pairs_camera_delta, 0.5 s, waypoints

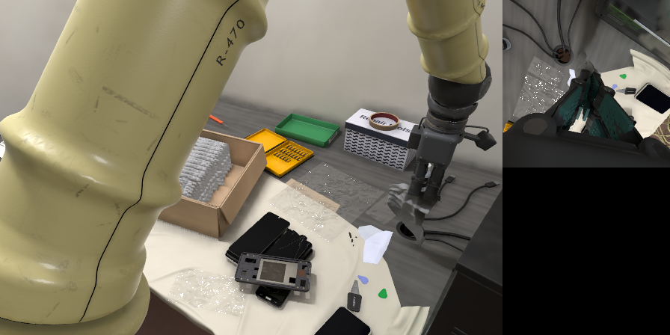R 348 43 698, 6 79 61, -54 54 -65, 2. Camera 667, -5 -80 -60

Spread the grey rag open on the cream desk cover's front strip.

position x=-107 y=-67 z=-21 rotation rx=-1.2 ry=-12.7 rz=-9.6 grip=-2
